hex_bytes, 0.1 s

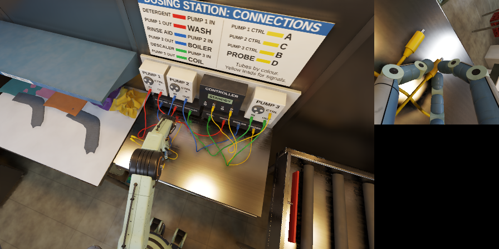R -200 991 305, -32 71 -63, -93 -35 7, 9, tips 0 -14 146, 9 5 144, -12 8 146. Base. Camera 1909, -2 88 48, 100 2 0

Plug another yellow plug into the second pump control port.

80B8017F0800800800FFF8008127F17ED7F97F481C7F57F5800800800
